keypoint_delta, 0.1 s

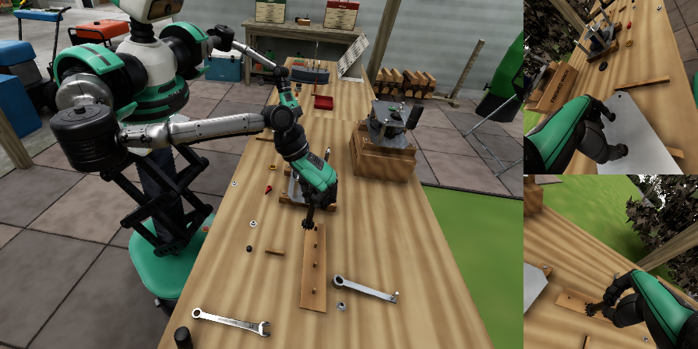R 143 424 445, 0 100 0, 94 0 -35, 7, tips 16 35 124, 24 57 125, 7 58 125, -10 43 56, -22 41 51. L 133 560 1087, 1 100 7, -40 -6 92, 35, tips 15 -12 124, 15 -81 125, 6 -44 74, -10 -40 66, -21 -39 59. Base. Camera 1447, 3 62 78, 100 -5 0

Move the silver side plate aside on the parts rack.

R500499500507501498493501503t503513495i498490496m500496498r500500500l501500500 L499500501498500504502501495t500502500i500498500m500500500r500500500l500500500 B500500500
